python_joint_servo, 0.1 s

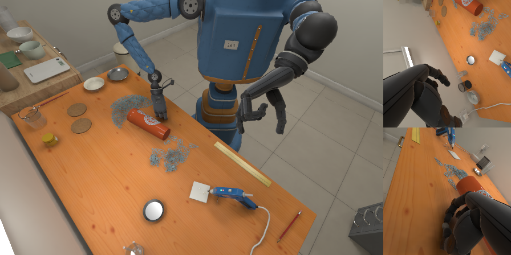R joints 21 86 -76 121 -11 -30 90, 309 -389 -1, 0 0 -100, 98 18 0, 2, tips 17 32 107, 25 58 109, 6 44 64, -13 42 57. L joints 105 -22 -30 12 49 -65 -95, 712 -97 452, 76 6 -65, 18 94 29, 46, tips 17 -4 123, 27 -88 125, 6 -44 74, -13 -40 66. Torso joints 382. Camera 958 -276 789, -59 5 -81, 1 100 5
right.servo_j([0.373, 1.493, -1.329, 2.111, -0.198, -0.519, 1.571])
right.gripper.move(0.002)
right.move_thumb(0.017, 0.032, 0.107)
right.move_index(0.025, 0.058, 0.109)
right.move_middle(0.006, 0.044, 0.064)
right.move_ring(-0.013, 0.042, 0.057)
left.servo_j([1.830, -0.388, -0.519, 0.206, 0.852, -1.134, -1.654])
left.gripper.move(0.046)
left.move_thumb(0.017, -0.004, 0.123)
left.move_index(0.027, -0.088, 0.125)
left.move_middle(0.006, -0.044, 0.074)
left.move_ring(-0.013, -0.040, 0.066)
torso.move(0.382)

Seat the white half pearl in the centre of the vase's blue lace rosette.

right.servo_j([0.375, 1.500, -1.328, 2.120, -0.191, -0.521, 1.567])
right.gripper.move(0.000)
right.move_thumb(0.018, 0.039, 0.104)
right.move_index(0.024, 0.051, 0.106)
right.move_middle(0.006, 0.045, 0.063)
right.move_ring(-0.013, 0.043, 0.057)
left.servo_j([1.838, -0.392, -0.516, 0.191, 0.855, -1.130, -1.660])
left.move_thumb(0.017, -0.003, 0.123)
left.move_index(0.028, -0.088, 0.125)
